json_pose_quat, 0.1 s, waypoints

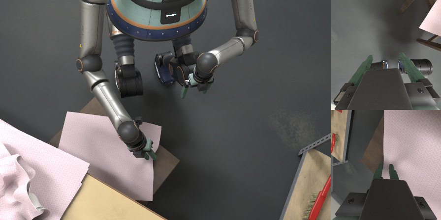R 537 -158 461, 21 33 -92, -35 -85 -39, 19. L 346 67 535, 0 0 -100, 0 -100 0, 80. Camera 817 -319 1629, -36 21 -91, 28 95 11
{"right": {"position": [0.537, -0.158, 0.461], "rotation": [0.187, -0.961, 0.194, -0.070], "gripper": 0.019}, "left": {"position": [0.346, 0.067, 0.535], "rotation": [0.000, 1.000, 0.000, 0.000], "gripper": 0.080}}

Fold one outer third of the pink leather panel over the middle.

{"right": {"position": [0.533, -0.164, 0.457], "rotation": [0.213, -0.955, 0.193, -0.075], "gripper": 0.009}, "left": {"position": [0.347, 0.067, 0.536]}}
